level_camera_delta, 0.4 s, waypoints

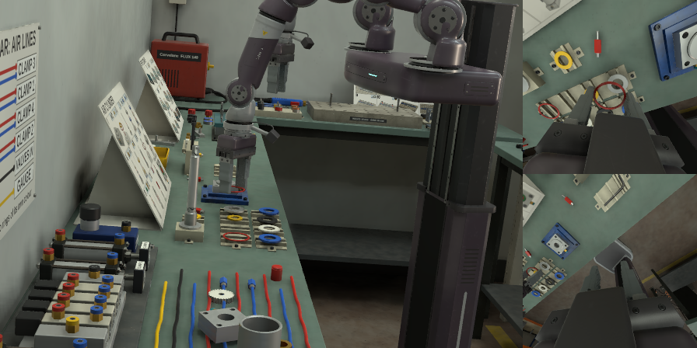R 65 271 2230, 0 100 0, 44 0 90, 40. L -24 466 1874, 0 100 -1, 54 1 84, 56. Base. Camera 543, 2 22 97, 100 -9 0

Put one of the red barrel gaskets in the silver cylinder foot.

R500500500 L485478639501500500490 B500500500
